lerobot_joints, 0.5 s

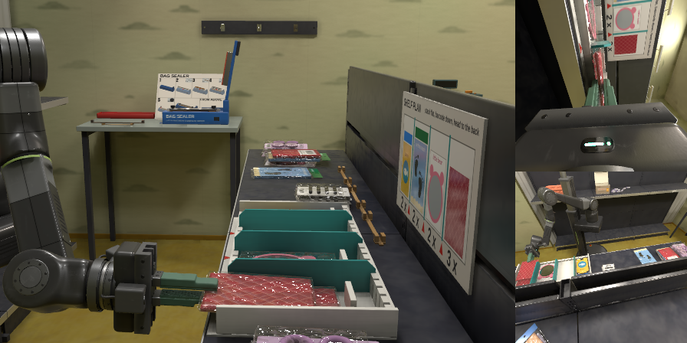R joints 122 74 68 -62 -67 123, -209 -724 27, 39 -92 -5, 2 -5 100, 8. Torso joints 479. Base. Camera -819 -1061 342, 89 39 -22, 40 -92 0
{"j1.pos": 121.6, "j2.pos": 74.1, "j3.pos": 68.4, "j4.pos": -62.1, "j5.pos": -66.9, "j6.pos": 122.5, "grip.pos": 8, "t1.pos": 478.6, "forward.pos": 0.0, "left.pos": 0.0, "turn_left.pos": 0.0}

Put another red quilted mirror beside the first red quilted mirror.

{"j1.pos": 121.4, "j2.pos": 74.2, "j3.pos": 68.4, "j4.pos": -61.8, "j5.pos": -67.0, "j6.pos": 122.3, "grip.pos": 6, "t1.pos": 478.6, "forward.pos": 0.1, "left.pos": -0.1, "turn_left.pos": 0.0}
